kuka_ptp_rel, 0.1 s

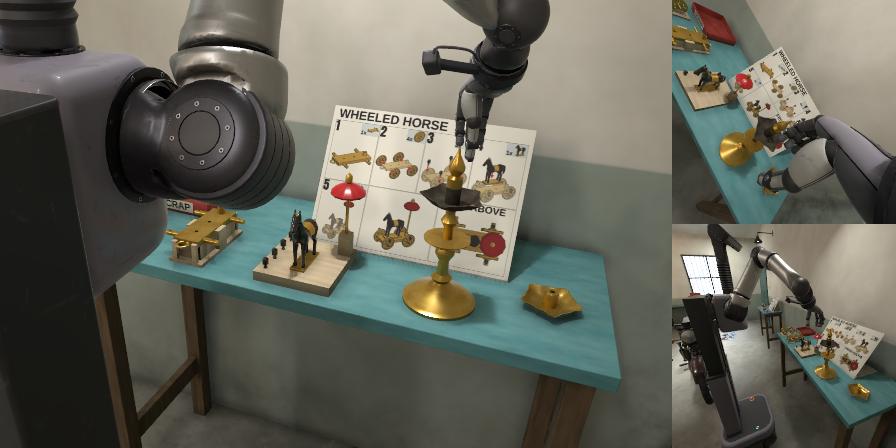R joints 150 -10 -58 118 -102 63 72, 402 -352 336, 0 0 -100, 98 22 0, 47, tips 13 10 105, 18 69 105, 3 70 105, -10 70 102. Torso joints 838. Base. Camera -347 -378 566, 87 24 -44, 28 -96 4

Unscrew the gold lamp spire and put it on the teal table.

PTP_REL {A1 -0.07, A2 0.00, A3 0.06, A4 -0.08, A5 0.03, A6 -0.03, A7 0.07}
GRIP(47.4)
SET_base({forward 4.4, left -16.0, turn_left 2.46})
